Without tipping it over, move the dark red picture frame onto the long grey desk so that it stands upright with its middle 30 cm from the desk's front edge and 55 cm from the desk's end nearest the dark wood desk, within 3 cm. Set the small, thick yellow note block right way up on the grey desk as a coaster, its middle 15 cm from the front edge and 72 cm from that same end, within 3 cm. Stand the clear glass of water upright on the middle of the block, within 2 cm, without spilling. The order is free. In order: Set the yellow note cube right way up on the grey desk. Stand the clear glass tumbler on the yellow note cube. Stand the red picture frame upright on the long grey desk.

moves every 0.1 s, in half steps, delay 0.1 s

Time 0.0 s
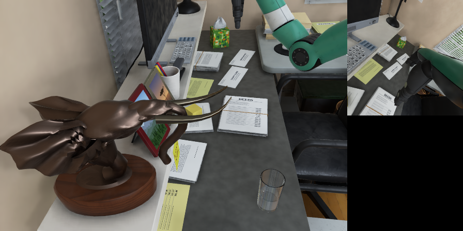C538 R564603540500600500516500599119t521486652i530630654m506630655

hold
R500502500t500504501i500495501m500495500
R498504499500498500500
R499514494500494503500i500495501m500495500
R498528489500488503500t500506501i500496500m500495500
R497548485501482506500t500503501i500499500m500499500
R493564482500478507500t500510502i500495501m500497500
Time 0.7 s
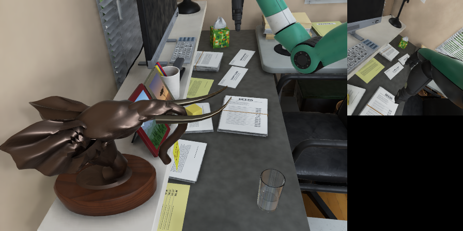C538 R563606538499600500511500599112t521491653i530623655m506624654

R493576480500474507500t500502500i500499500m500498500
R490580477500472510500t500506501i500495501m500497500
R485582476500472510500t500514501i500490501m500494500
R484582478498472509500t500498499i500501499m500499500
R481584478498474509500t500501500i500499500m500498500
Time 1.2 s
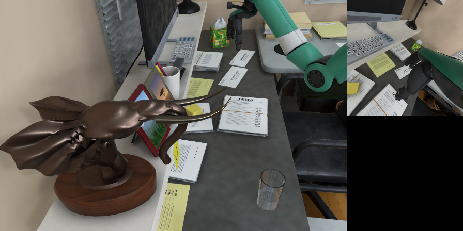C538 R560627533492600499486500599097t522501655i530617656m506620654

R479584479498476509500t500490498i500507499m500503500
R476582479498478506500t500494499m500502500
R473584479498480506500i500503499
R469582479498482506500
R465580480498482506500
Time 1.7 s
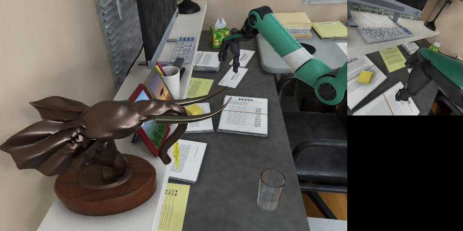C538 R553650527487599494463500593104t521496654i530620655m506621654

R459576484498482506500
R454572485499484504500
R449568484499488504500
R445566486499488504500
R446566489499488504500
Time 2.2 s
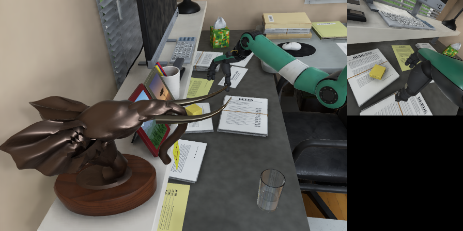C538 R542671521484598490449501586105t521495654i530621654m506621654

R447562490500492503500
R452552491500494503500
R459536494
R472522497502498501500
R485510496502498501500
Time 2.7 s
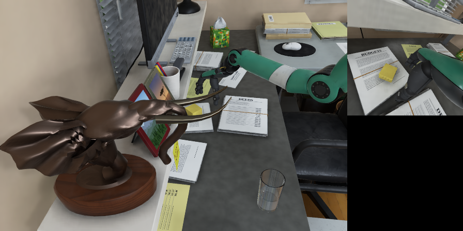C538 R528687519483598487443501582105t521495654i530621654m506621654

R494504498
hold
hold
Ri500499500m500499500
R500500500t500504500i500494500m500495500
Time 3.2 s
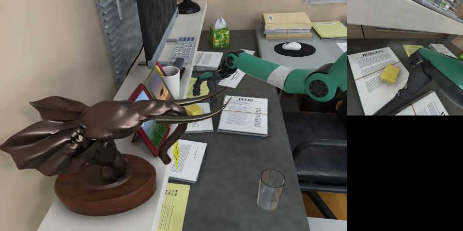C538 R526688518483598488442500581105t521495654i530621654m506621654

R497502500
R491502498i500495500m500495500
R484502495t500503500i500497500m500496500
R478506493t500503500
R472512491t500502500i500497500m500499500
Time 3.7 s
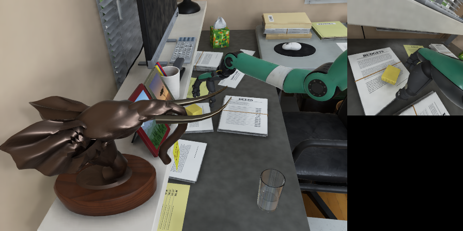C538 R524689518483598488442500582094t522500654i530614654m506615654

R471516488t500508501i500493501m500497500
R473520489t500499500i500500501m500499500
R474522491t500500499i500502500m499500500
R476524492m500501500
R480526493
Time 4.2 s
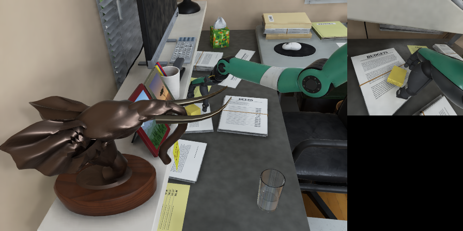C538 R516694515483598488442500581088t522503654i530611655m506612654

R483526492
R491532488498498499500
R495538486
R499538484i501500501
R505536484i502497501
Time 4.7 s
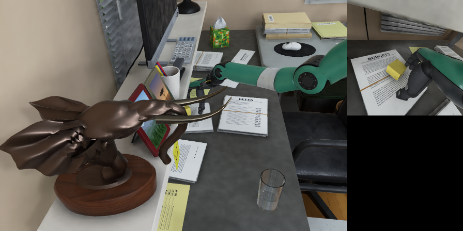C538 R511697515480598491442496582091t522503653i529616654m506613654

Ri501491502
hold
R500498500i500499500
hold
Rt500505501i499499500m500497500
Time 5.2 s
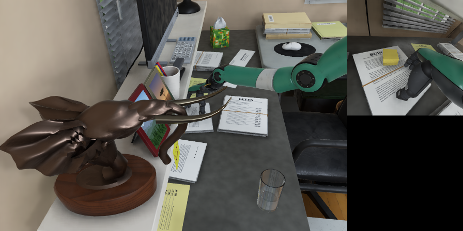C538 R512701513483598488442500581090t522503653i530612655m506613654

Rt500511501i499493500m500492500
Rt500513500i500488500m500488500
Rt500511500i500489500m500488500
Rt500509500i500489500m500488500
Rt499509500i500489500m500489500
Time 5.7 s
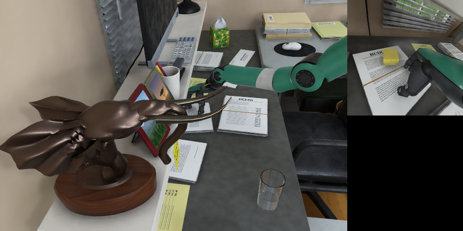C538 R512701513483598488441500581067t522515653i530602655m506602655

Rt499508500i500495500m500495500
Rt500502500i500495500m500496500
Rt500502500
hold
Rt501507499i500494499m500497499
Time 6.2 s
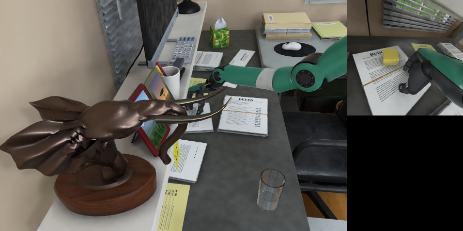C538 R512701513483598488441500581048t521523653i530592655m506592654

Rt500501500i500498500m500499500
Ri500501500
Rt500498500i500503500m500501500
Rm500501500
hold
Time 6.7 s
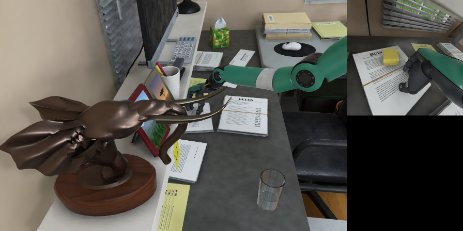C538 R512701513483598488441500581045t522525653i530590655m506590654

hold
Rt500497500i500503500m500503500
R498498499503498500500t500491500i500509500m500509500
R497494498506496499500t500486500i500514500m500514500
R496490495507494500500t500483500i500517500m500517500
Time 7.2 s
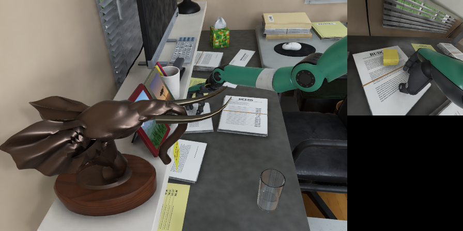C538 R512701513483598489441499581051t522522653i530594654m506594654

R496486492512490501500t500482500i500517500m500518500
R493484492513486503500t500482500i500515500m500518500
R490486490513484503500t500483500i500515500m500518500
R487488490514484501500t500485498i500511500m500515500
R488492489513482500500m500509500
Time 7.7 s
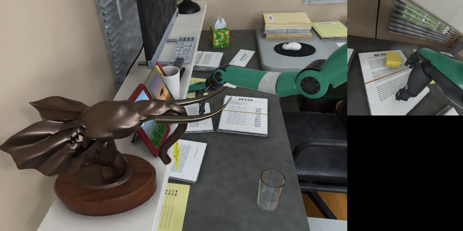C538 R510698512483598497433490573105t521495653i530620655m506621655

R488496489512482501500t500496499i500505499
R487498490510482503500
R484500491510480503500i500503499
R482500491509480502500
R481500488509482502500
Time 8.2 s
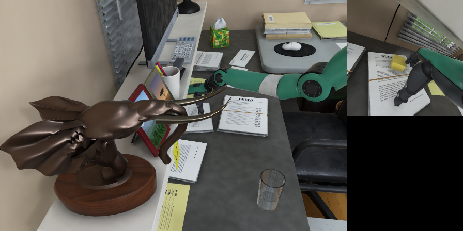C538 R506697509482598506421481558119t521486652i530629654m506630655

R478500489508482503500
R480502487506482502500
R482500491504484501500
R485500493503488500500
R490500497502494501500
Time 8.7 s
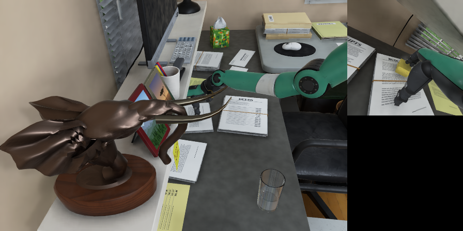C538 R501697506479597510412477543119t521486652i530630653m506630655

R495500496
R498498499500498500500
hold
hold
hold
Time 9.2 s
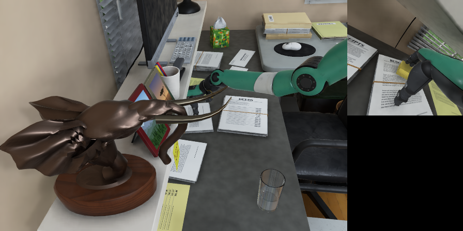C538 R499697506479597510411476539119t521486652i530630653m506630655

R500502500
R500504500
R501506498
R503506500
R500506500
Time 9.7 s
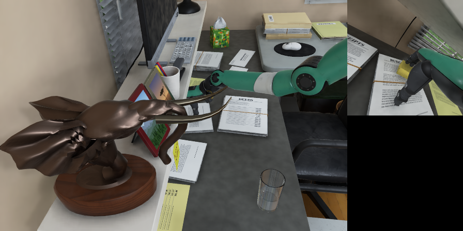C538 R499698505479597510411476539119t521486652i530630653m506630655

R500504500
R500504500
hold
R500504500
R500506500
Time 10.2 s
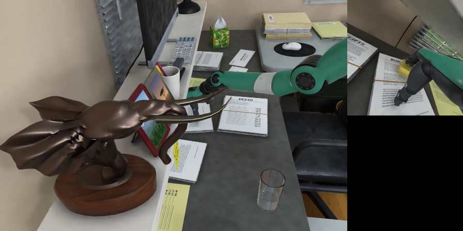C538 R499699506478597510411476539119t521486652i530630653m506631654

R500500500
hold
hold
Rm500499500
hold
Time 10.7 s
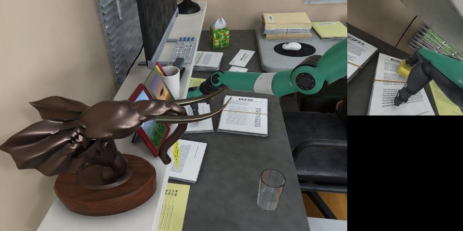C538 R499699506478597510411476539119t521486652i530630653m506631654

hold
Rm500499500
hold
R504502498
R508502496
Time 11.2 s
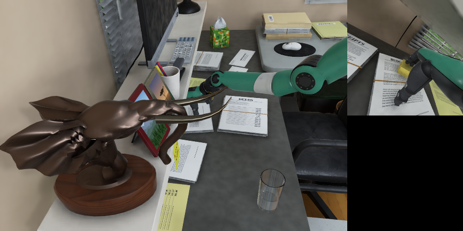C538 R499699506478597510411476539119t521486652i530630653m506631654

R512502494m500498501
R514502495
R515502494
R515504494m500497501
R515504494m500496500
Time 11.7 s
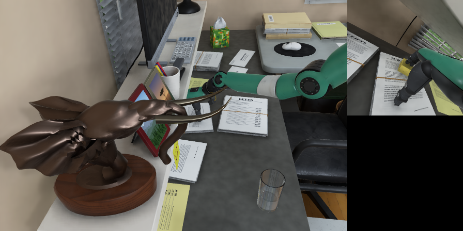C538 R502699504478597510411476539119t521486652i530630653m506632654

R516504492
R516504492
R513504493
R512504494m500496501
R509504494
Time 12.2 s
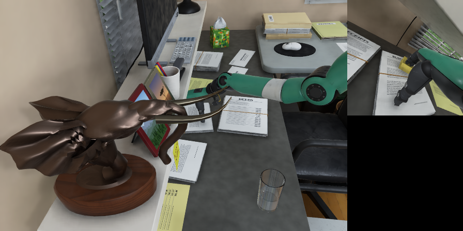C538 R506699503478597510411476539119t521486652i530630653m506631654

hold
Rm500495501
hold
hold
Rt508499500i501509497m500509498
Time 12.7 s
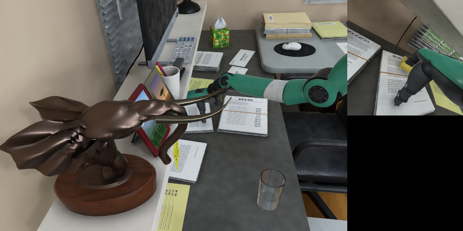C538 R507699502478597511411475539119t521486652i530630653m506631654

Ri502507497
Rt508499500i502507497m501509498
Rt506499500i501507497m501509498
Rt506499500i501509496m500509497
R500498500t507499500i500508496m500509497
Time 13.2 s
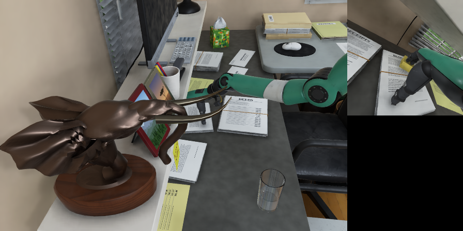C538 R507700502478597510411476539119t530485652i532639650m506641652

Rt508499499i500504498m500506498
Rt508500499i500504498
Rt509499499m500502500
Ri500504498m500502500
Rt505500500i500504498m500502500
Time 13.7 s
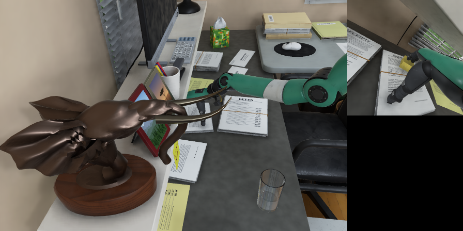C538 R507699502479597510411476539119t542484651i532647646m506651649

Rt507500499m500502500
Rt507490495i501503498m500503500
Rt507484492i501504498
Rt506485492m500503499
Rt507491494m500503499
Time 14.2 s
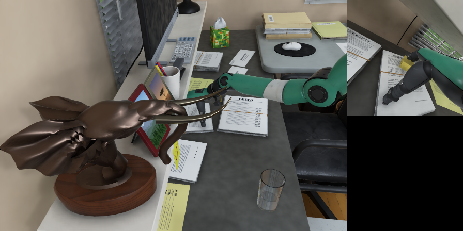C538 R507699502479597510411476539119t553476647i533650644m506655649

Rt507495495
Rt506496496
Rt505498497
Rt503500499
Rt503500499
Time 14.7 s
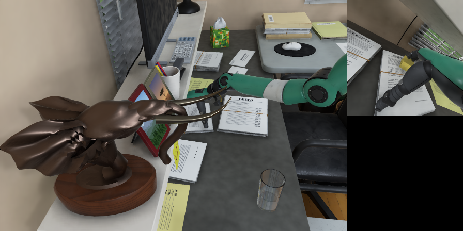C538 R507699502479597510411476539119t562466639i533653642m506658648

hold
Rt502499499
Rt502500499
hold
Rt502500499
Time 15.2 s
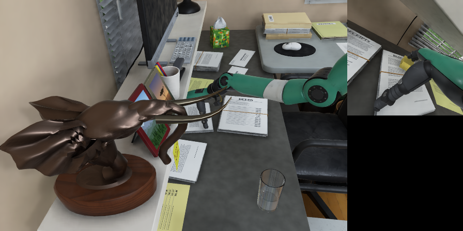C538 R507699502479597510411476539119t566465637i533653642m506658648

Rt502500499
hold
R494500501500502500500t502500500
R489500502500504500500t502500500
R484502501503504500500
